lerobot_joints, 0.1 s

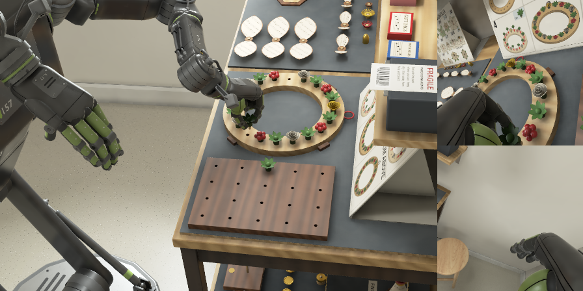R joints 106 45 -51 102 -101 115 -130, 446 -229 499, 0 0 -100, 100 0 0, 96, tips 15 -12 123, 21 106 124, 4 106 125, -13 107 122, -28 104 102. L joints 49 52 -64 115 27 -108 108, 456 316 94, 3 4 -100, -52 -85 -5, 6, tips 15 -31 124, 16 -59 125, 7 -44 63, -10 -41 57, -22 -41 52. Torso joints 451. Base. Camera 1036 -837 1217, -37 63 -68, 90 43 -9
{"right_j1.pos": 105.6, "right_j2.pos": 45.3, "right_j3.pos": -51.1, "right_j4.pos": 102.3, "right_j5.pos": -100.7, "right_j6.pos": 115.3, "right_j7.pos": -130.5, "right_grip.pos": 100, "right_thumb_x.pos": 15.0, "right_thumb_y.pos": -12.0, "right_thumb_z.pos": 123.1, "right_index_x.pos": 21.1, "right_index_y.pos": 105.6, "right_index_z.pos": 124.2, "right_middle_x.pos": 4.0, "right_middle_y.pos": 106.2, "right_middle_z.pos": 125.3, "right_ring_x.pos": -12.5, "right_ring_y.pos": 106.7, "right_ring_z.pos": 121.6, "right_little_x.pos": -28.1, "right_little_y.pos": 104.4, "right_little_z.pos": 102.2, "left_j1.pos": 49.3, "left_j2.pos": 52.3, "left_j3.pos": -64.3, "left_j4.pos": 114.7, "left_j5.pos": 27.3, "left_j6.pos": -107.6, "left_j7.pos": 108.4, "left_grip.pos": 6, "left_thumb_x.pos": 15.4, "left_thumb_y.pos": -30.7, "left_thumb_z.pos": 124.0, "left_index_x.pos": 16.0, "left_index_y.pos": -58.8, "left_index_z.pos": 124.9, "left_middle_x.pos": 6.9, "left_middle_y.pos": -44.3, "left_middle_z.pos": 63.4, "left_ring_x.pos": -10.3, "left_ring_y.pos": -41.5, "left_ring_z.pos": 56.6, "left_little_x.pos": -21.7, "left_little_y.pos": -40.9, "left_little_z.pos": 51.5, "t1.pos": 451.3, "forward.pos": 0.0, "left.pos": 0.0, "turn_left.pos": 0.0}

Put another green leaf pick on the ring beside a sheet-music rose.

{"right_j1.pos": 105.5, "right_j2.pos": 45.3, "right_j3.pos": -51.2, "right_j4.pos": 102.2, "right_j5.pos": -100.8, "right_j6.pos": 115.2, "right_j7.pos": -130.6, "right_grip.pos": 100, "right_thumb_x.pos": 14.9, "right_thumb_y.pos": -11.9, "right_thumb_z.pos": 123.1, "right_index_x.pos": 21.1, "right_index_y.pos": 105.6, "right_index_z.pos": 124.3, "right_middle_x.pos": 3.9, "right_middle_y.pos": 106.2, "right_middle_z.pos": 125.3, "right_ring_x.pos": -12.6, "right_ring_y.pos": 106.7, "right_ring_z.pos": 121.6, "right_little_x.pos": -28.2, "right_little_y.pos": 104.3, "right_little_z.pos": 102.2, "left_j1.pos": 46.6, "left_j2.pos": 57.1, "left_j3.pos": -65.8, "left_j4.pos": 116.4, "left_j5.pos": 26.9, "left_j6.pos": -103.2, "left_j7.pos": 110.1, "left_grip.pos": 0, "left_thumb_x.pos": 16.1, "left_thumb_y.pos": -38.8, "left_thumb_z.pos": 122.1, "left_index_x.pos": 17.3, "left_index_y.pos": -51.5, "left_index_z.pos": 122.3, "left_middle_x.pos": 6.8, "left_middle_y.pos": -44.8, "left_middle_z.pos": 62.9, "left_ring_x.pos": -10.4, "left_ring_y.pos": -42.6, "left_ring_z.pos": 56.0, "left_little_x.pos": -21.5, "left_little_y.pos": -41.3, "left_little_z.pos": 51.0, "t1.pos": 451.6, "forward.pos": 0.1, "left.pos": 0.0, "turn_left.pos": 0.0}
